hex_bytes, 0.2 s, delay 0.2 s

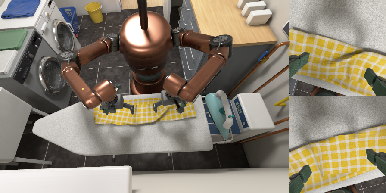R -202 766 287, 0 100 -1, -100 0 2, 138. L 83 766 302, 0 100 -1, -99 0 -13, 138. Camera 1730, -7 89 45, 100 7 0

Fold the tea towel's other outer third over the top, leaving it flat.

8017FE7FC80080080000080080080080080080000A
